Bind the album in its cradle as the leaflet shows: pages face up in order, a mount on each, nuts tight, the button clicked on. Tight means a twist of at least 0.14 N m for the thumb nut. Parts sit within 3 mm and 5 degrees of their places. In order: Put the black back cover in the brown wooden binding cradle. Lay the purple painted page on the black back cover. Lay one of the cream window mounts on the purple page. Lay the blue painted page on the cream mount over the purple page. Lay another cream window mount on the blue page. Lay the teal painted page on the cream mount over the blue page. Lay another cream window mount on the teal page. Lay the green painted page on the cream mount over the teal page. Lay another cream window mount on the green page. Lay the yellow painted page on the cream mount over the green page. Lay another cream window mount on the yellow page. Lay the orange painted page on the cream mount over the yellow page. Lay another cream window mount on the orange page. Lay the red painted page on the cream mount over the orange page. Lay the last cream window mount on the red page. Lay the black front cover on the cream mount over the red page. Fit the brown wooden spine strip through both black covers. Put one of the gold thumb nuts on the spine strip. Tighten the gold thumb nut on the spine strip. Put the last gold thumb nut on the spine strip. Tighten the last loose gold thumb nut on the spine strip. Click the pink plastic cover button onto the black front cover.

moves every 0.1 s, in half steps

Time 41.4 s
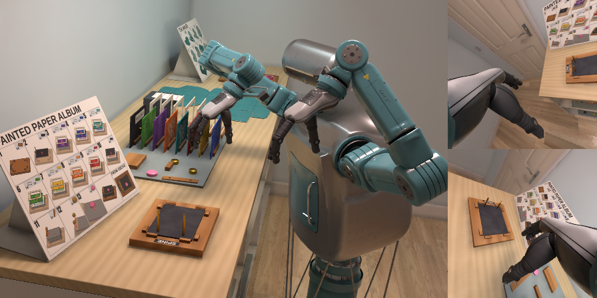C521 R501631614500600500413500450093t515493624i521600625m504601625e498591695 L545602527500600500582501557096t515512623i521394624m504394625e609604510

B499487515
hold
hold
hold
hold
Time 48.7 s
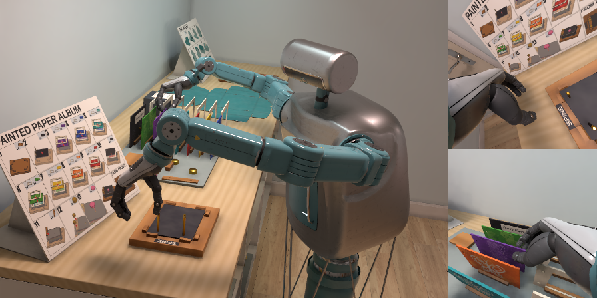C521 R459647733490576436401500516013t515534624i521560625m504562625e556632774 L464648534520598500598480502050t515486624i521421625m504421625e548610533

R500510500
R500508500t500499500
hold
hold
R500502497t500501500i500499500
R496506495t500503499
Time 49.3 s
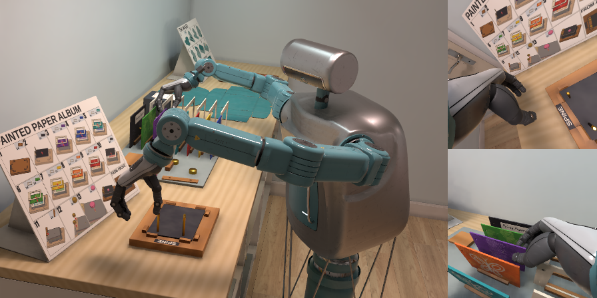C521 R459649733490576436401500516016t515532624i521562625m504562625e557632774 L464648534520598500598480502050t515486624i521421625m504421625e548610533

Rt501510497i500494498m500497499
Rt500502500i500499500m499500500
Rt501508498i500495498m500498499
Rt501513495i499492497m500496498
Rt500498501i500500501m500499501
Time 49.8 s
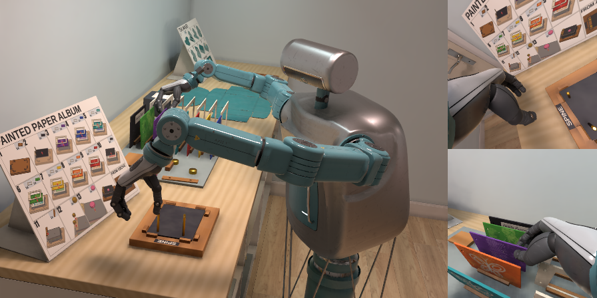C521 R459650732490576436401500516006t516539623i521558624m504561624e556632774 L464648534520598500598480502050t515486624i521421625m504421625e548610533

Rt499493502i500506502m500498501
Rm500498502
Rm500496500
Rm500495500
Rm500495500
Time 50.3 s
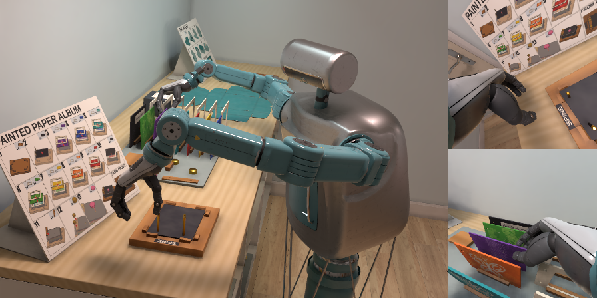C521 R459650732490576436401500516010t515534624i521562625m504555625e556632774 L464648534520598500598480502050t515486624i521421625m504421625e548610533

Rm500495500
Rt501509498i500494499m500498499
Rt503523491i499484494m501494496
Rt505535482i499476489m501490493
R500494500t504531483i499480490m501487492
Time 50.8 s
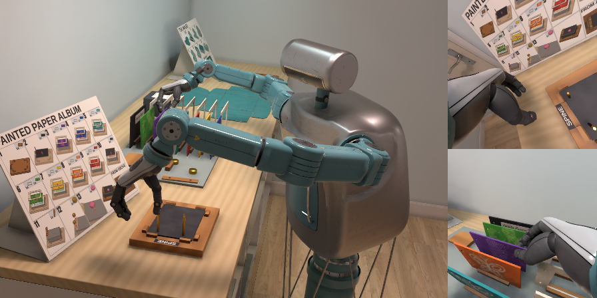C521 R459650732490576436401500516000t516541622i520554623m504554625e556632774 L464648534520598500598480502050t515486624i521421625m504421625e548610533

R501486498m501485491
R501480498e493506500
R500476500
R502480501m503486492
R502486501
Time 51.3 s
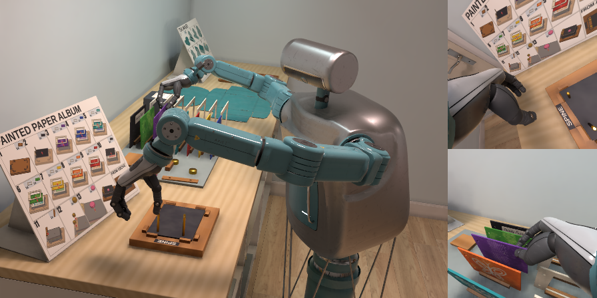C521 R459645732490576436401500516000t515541622i521553623m502553624e555633774 L464648534520598500598480502050t515486624i521421625m504421625e548610533

R500492500
hold
hold
R498490486
R495478472
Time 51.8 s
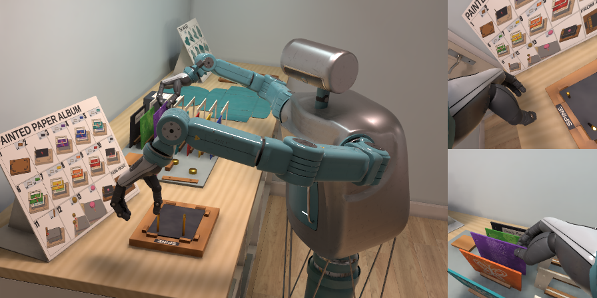C521 R458644731490576436401500517000t517541622i522553623m507553624e554632774 L464648534520598500598480501050t515486624i521421625m504421625e548610533

R492466455
R492458445
R491452440
R491450437
R491450437
